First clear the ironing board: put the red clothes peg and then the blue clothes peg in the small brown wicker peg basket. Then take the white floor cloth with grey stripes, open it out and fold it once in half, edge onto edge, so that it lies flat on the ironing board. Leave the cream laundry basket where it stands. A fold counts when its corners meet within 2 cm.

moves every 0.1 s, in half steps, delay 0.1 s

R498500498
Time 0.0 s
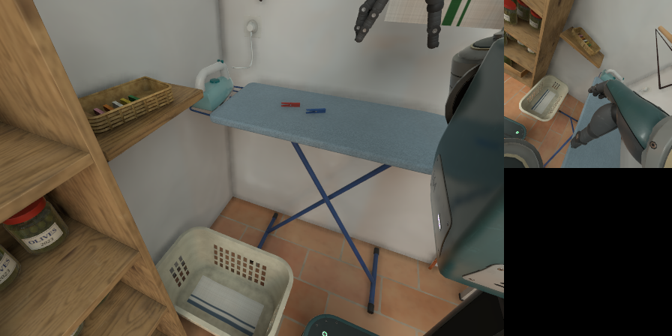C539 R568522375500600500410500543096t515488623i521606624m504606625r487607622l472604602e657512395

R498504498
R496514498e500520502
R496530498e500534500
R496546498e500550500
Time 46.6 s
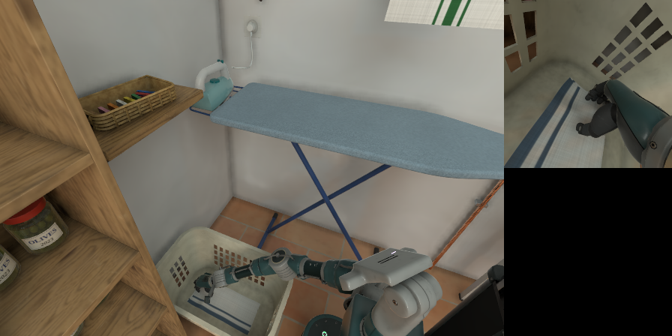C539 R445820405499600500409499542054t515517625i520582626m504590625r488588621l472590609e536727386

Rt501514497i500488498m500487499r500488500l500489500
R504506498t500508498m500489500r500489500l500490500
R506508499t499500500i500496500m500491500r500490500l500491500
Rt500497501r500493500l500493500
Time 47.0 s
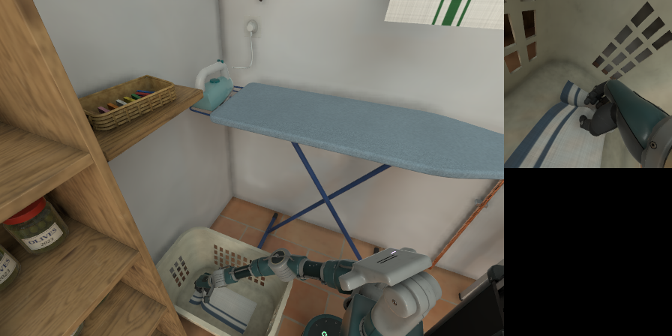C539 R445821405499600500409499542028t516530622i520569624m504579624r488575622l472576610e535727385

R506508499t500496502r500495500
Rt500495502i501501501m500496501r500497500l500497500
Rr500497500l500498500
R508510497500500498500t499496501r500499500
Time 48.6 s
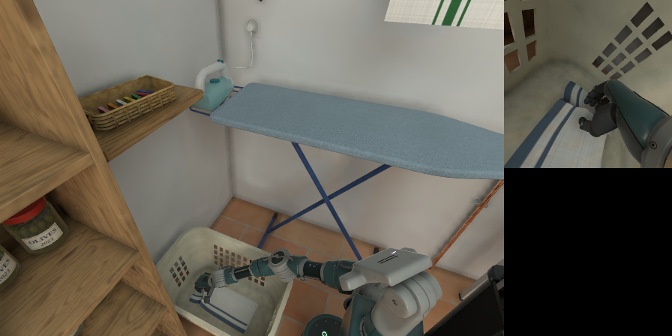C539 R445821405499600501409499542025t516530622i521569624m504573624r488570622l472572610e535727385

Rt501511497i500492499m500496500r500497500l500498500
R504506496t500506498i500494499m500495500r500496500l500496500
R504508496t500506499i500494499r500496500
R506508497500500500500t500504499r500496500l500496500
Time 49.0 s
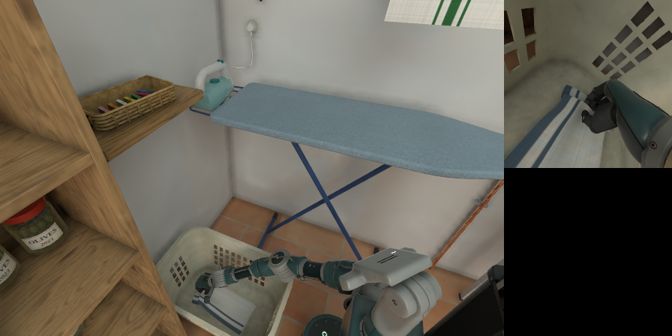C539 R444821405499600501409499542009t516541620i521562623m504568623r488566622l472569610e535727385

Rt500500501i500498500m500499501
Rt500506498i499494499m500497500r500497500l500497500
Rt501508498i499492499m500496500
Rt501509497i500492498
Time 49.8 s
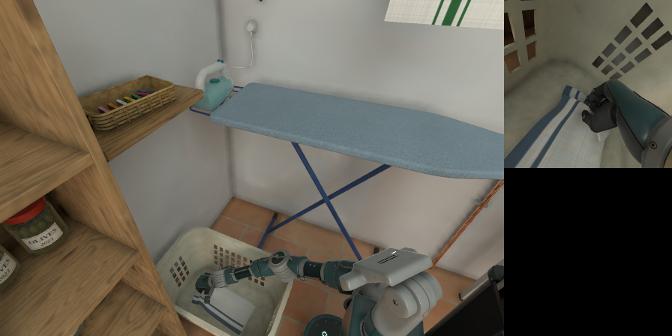C539 R444821405498600501409498542005t516541621i521561624m504563624r488560622l472562610e535727385

Rt500497502i500497500m500501501r500499500l500499500
Rt500496502i500498500l500499500
Rt499495502i500499500m500501501r500499500
Rt499494502l500499500
R502500500500500500500t500497501i500498499r500499500
R504502498t500504499i500494499m500498500
R506506499500500498500t501513495i499490497m500496499
R508506497t501514495i499489497r500499500
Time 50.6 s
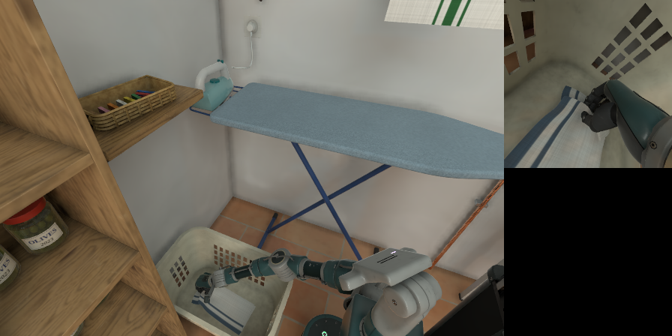C539 R444820405498600500409498542007t516539622i521560625m504563625r488559622l472561610e536727385

Rt502514494m500496498r500499500l500499500
R506506501r500498500
Rt502513495i500489496m501496499l500498500
hold
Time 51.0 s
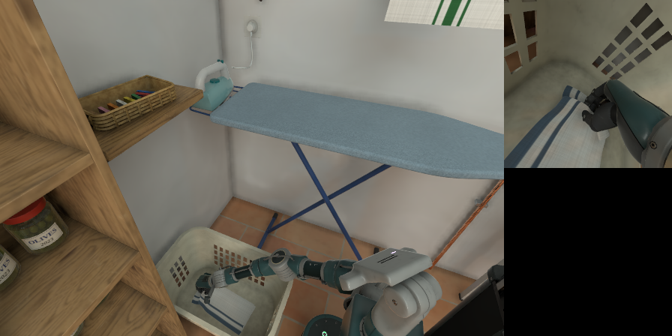C539 R445820405499600500409498542003t515542621i521559625m504562624r488558622l472560610e536727386

Rt502514495
hold
Ri499489496
Rm500495498r500499500
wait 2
R506498499
R509488495
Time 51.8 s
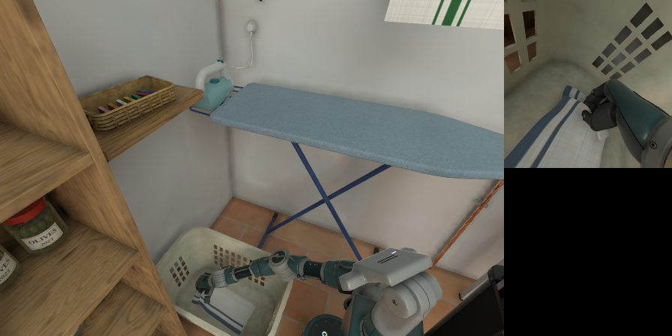C539 R445820405499600500409499542003t515542622i521559625m504562624r488556622l472558610e536727385

R513468493502500500500i499489496l500499500
R515446490t502514494r500499500
R515432490
R515432488i499489496e528466552
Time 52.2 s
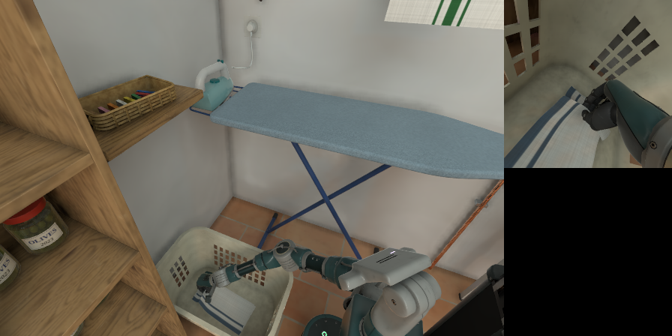C539 R447813403499600501409498542001t515542622i521558625m504560624r487556622l472558610e540724394

R513442489e520470538
R511458491m500496499e513478526
R507476495
Rt502515494
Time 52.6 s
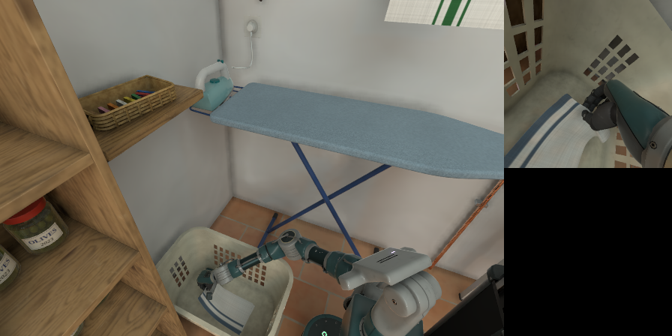C539 R450803402499600501409498542001t515542622i521557625m504560624r487556622l472557610e545718403

Rr500499499l500499500
hold
Ri499488496r500498500
hold
R500498500m500496499
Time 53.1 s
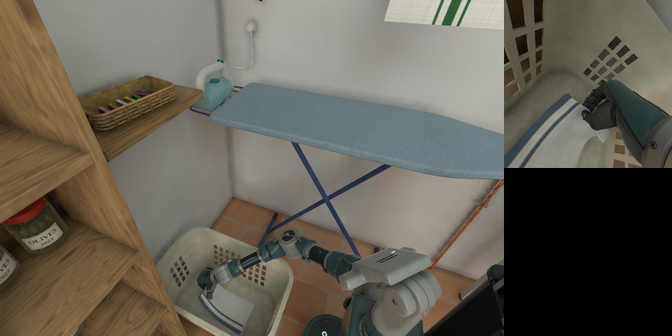C539 R450803401499600501409499542001t515542622i521558625m504560624r487556622l472557610e546718403

R500492500m500495499l500499500
R500482500t502516493e498486498
R500472500i500488496e498474498
R500462500t502517493m500495498r500499499e496462496
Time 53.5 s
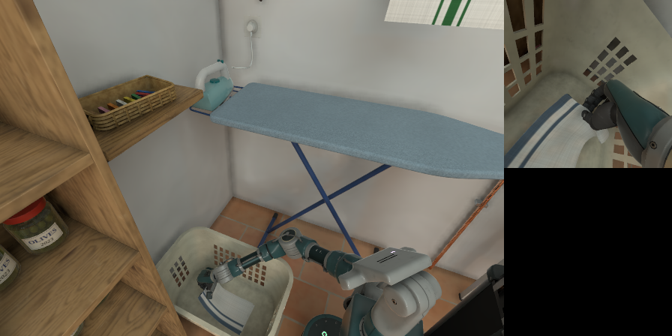C539 R450801401499600501409499542001t515542622i520557625m504559625r487555622l472556610e546717404

R500456498e498458498
R500446500i499488495r500498500l500499500e500452500
R500442500t502518493i499487495r500498500e500450502
R500444500e500450502
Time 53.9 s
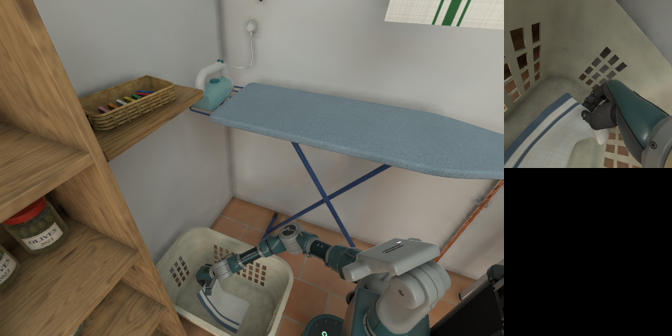C539 R450792401499600501409499542001t516542623i521557625m504559625r487554622l472555610e546708403

R500450498e500454500
R502454498t502518492m500494498e500456500
R502452500l501499500e500456500
R500454500e498456498
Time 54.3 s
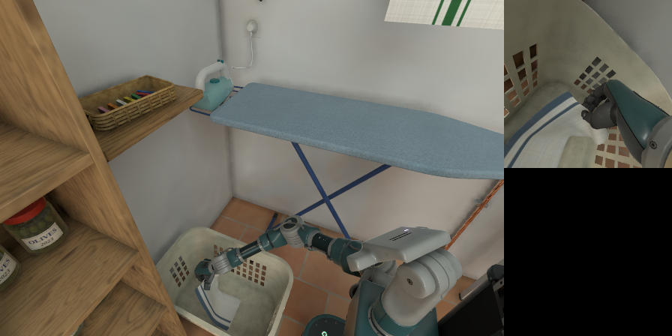C539 R450782401499600501409499542001t516542623i522557626m504559625r487553622l472555610e546698404

R500454498e498456498
R500454498i498486495e498456498
R500454500e498456498
R500454500r500498500e498456498
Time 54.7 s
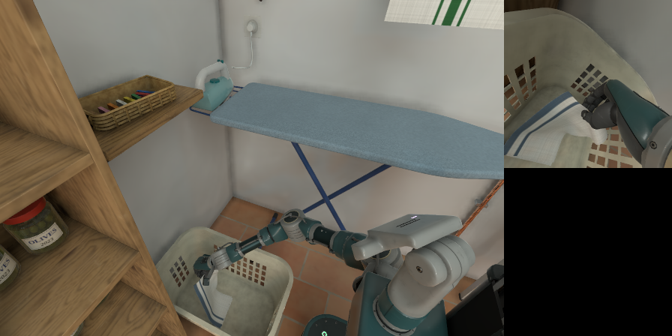C539 R450773401499600501409499542001t516542623i522557626m503559625r487553622l473554610e546689404

R500454498t502519492e498456498
R500452498e498456500
R500454500e498458500
R500458500l500499500e498460498
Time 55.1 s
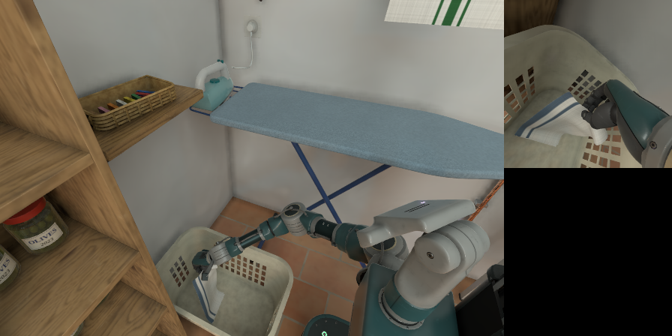C539 R450763401499600501409499542001t515542623i521557626m503558625r487552622l473554610e546680404

R502456498m501494497e500460498
R502456498e498458498
R500456498e498456498
R500456500e496456498
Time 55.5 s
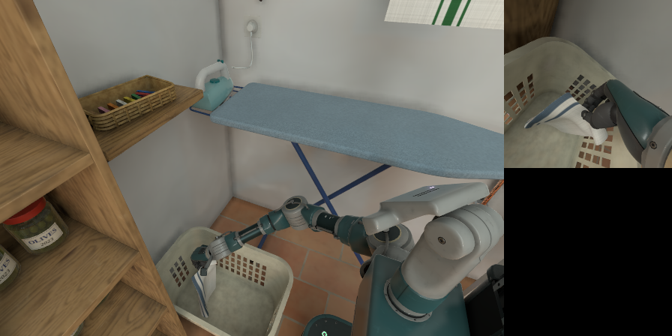C539 R450755401499600501409499542001t516542623i521557626m504558625r487552622l473553610e546671404

R500452498e498456498
R502454500e498456498
R500460498e496458496
R500470498e495466493
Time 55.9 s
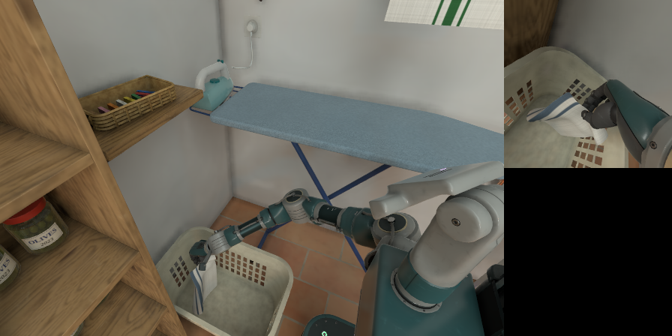C539 R450746402499600501409499542001t516542623i521557626m504558625r487552622l473553610e546662404

R500478498e497478494
Re498490498
hold
hold
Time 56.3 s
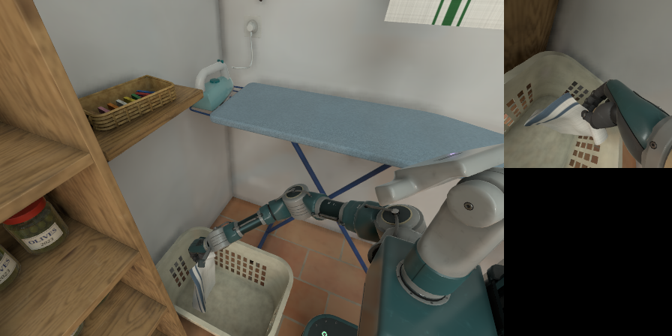C539 R450741401499600501409499542001t516542623i521557626m504558625r487552622l473553610e546657403

hold
hold
hold
hold
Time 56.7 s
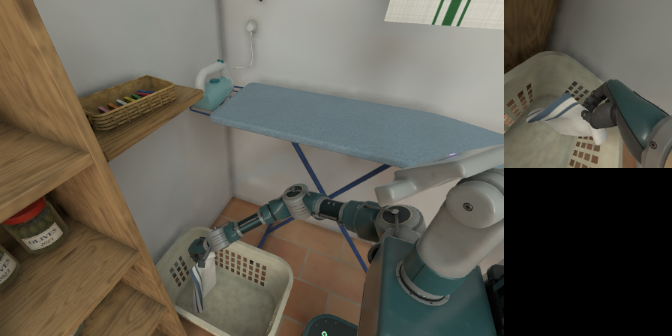C539 R450742401499600501409499542001t516542623i521557626m504558625r487552622l473553610e546657403

hold
R502492500e500496498
R502484500e500488498
R500474500e498476498
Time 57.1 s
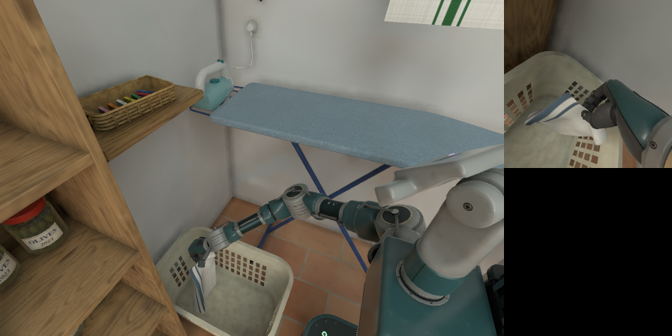C539 R450741401499600501409499542001t516542623i521557626m504558625r487552622l473553610e546656403

R500464498e498468498
R500454498e498458498
R502446498e500452500
R500440498e500448502
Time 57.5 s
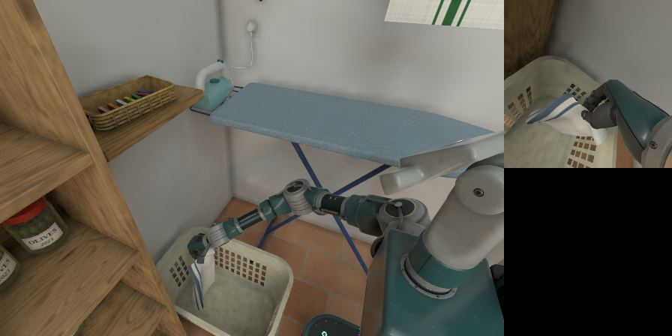C539 R450734401499600501409499542001t516542623i521557626m504558625r487552622l473553610e546650403

R500442498e500448502
R500446498e498450502
R502454498e498456500
R500454498e498458498
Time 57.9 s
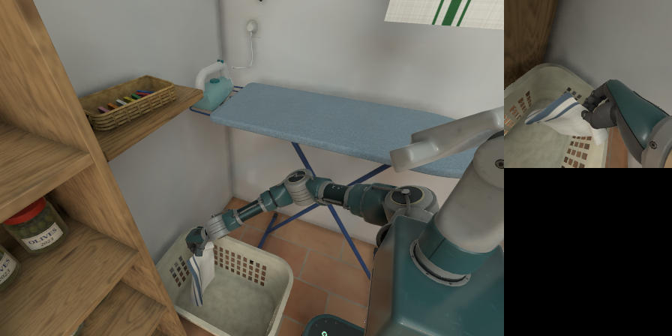C539 R450723402499600501409499542001t516542623i521557626m504558625r487552622l473553610e546639404

R500454498e498456498
R500454498e498456498
R500454498e498456498
R502456498e498458498
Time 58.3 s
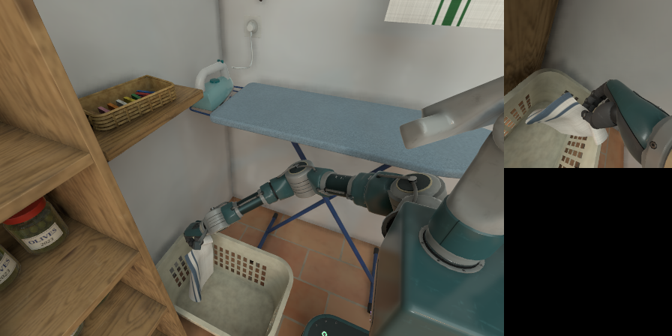C539 R450714402499600501409499542001t516542623i521557626m504558625r487552622l473553610e546630404

R500452498e498456498
R500452498e498456498
R500454500e498456498
R502456498e498456498
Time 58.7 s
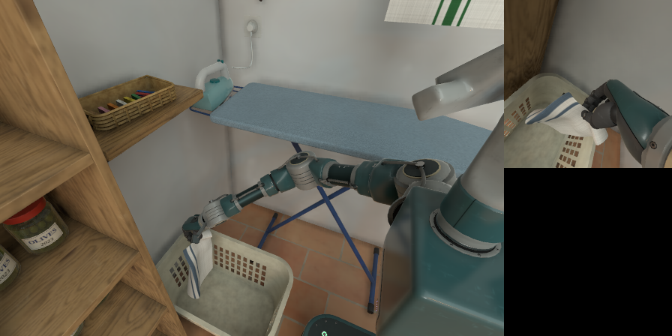C539 R450705401499600501409499542001t516542623i521557626m504558625r487552622l473553610e546621404

R502452498e498454500
R500450498e498454500
R500454500e498458498
R500456498e498458498
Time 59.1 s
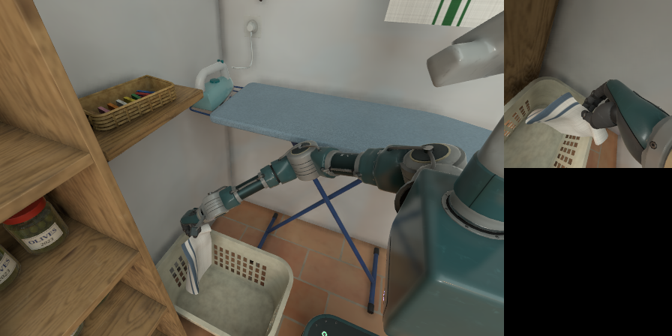C539 R450696402499600501409499542001t516542623i521557626m504558625r487552622l473553610e546612404

R502458498e498458498
R500454498e498458498
R502454498e498458498
R500458498e496458496
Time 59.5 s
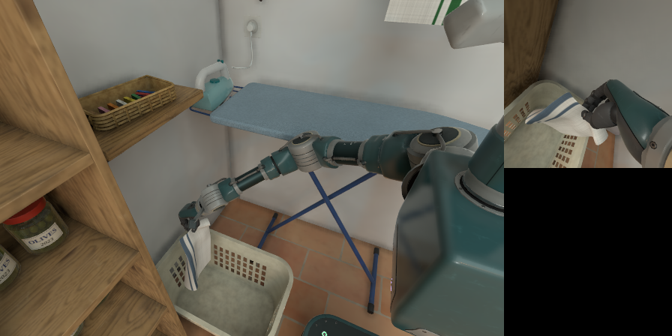C539 R450687402499600501409499542001t516542623i521557626m504558625r487552622l473553610e546603404

R502468498e495462493
R500478498e495474493
hold
hold
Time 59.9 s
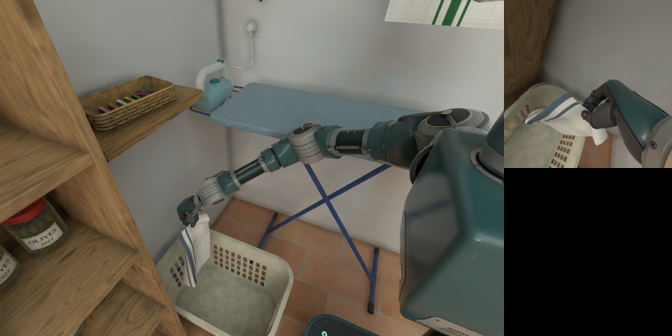C539 R450680402499600501409499542001t516542623i521557626m504558625r487552622l473553610e546596403

hold
hold
R502496498
hold
hold
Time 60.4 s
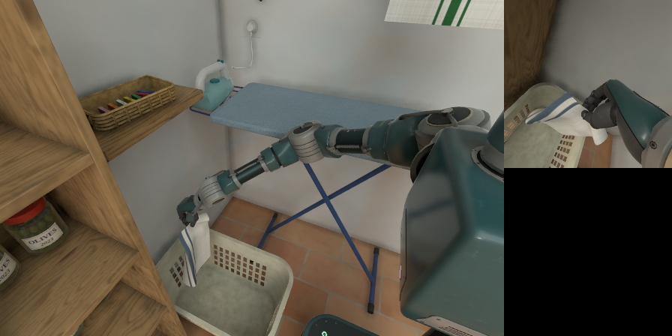C539 R450680402499600501409499542001t516542623i521557626m504558625r487552622l473553610e546595403

hold
hold
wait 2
R503488494
R503478490
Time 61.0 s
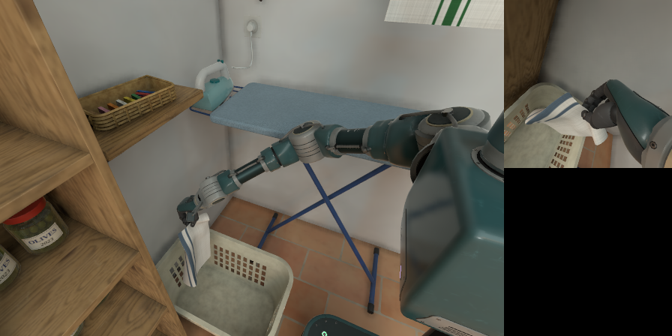C539 R450680402499600501409499542001t516542623i521557626m504558625r487552622l473553610e546595403

R504458484502502500500
R505442474
R508420465500502500500
R510406461498504498500e505460525
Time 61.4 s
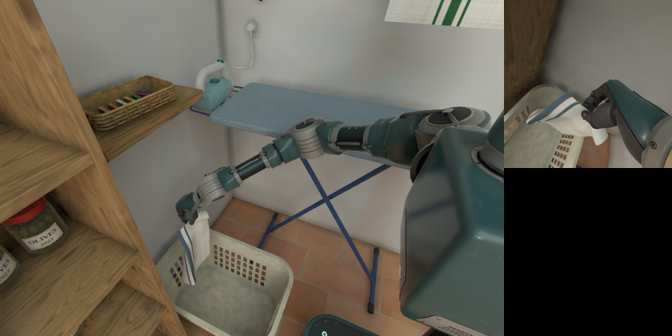C539 R450673399499600502410498543001t516542623i521557626m504558625r487552622l473553610e547593406

R511394459500504498500e503450525
R513390459500504498500
R516388466
R517386474498504498500
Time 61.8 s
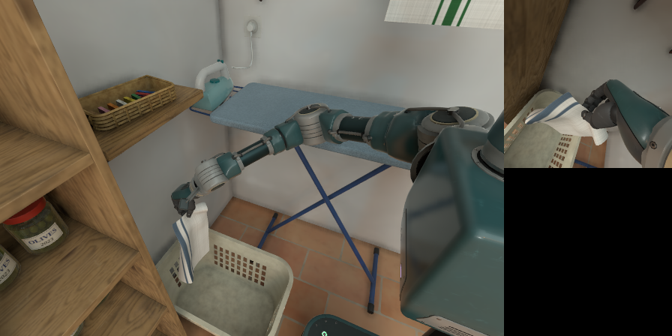C539 R452653391499600501411499545001t515542623i521557626m504558625r487552622l473553610e549584411

R518384484500512498500e500450516
R521384492500520498500e498448514
R522384502500526498500e499448512
R525386511500528498500e499448510
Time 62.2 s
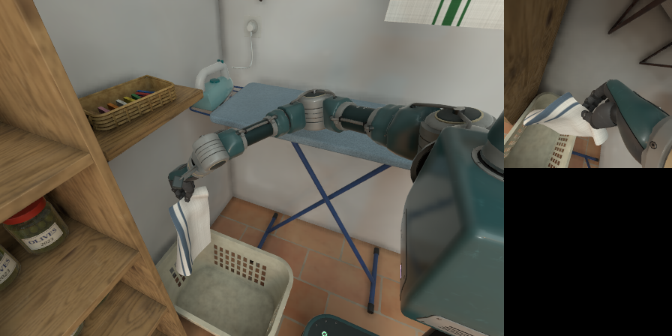C539 R456630387499600501415499552001t515542623i521557626m504558625r487552622l473553610e549575415

R526386519500528498500
R527388525500530498500
R532392536500530500500
R535400542500532500500
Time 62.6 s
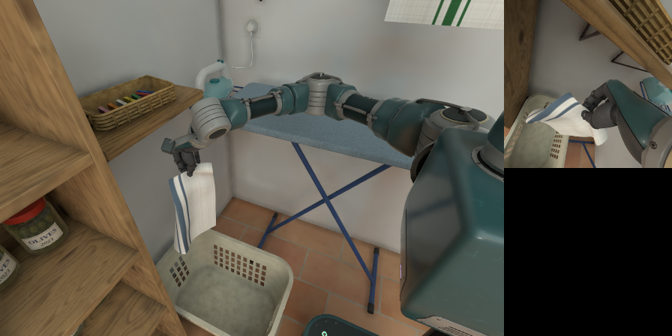C539 R461608391500600501427499568001t515542623i521557626m504558625r487552622l473553610e550565417

R537418548500534500500
R535440548500538500500e515468510
R533460548500540500500
R533470548500540502500
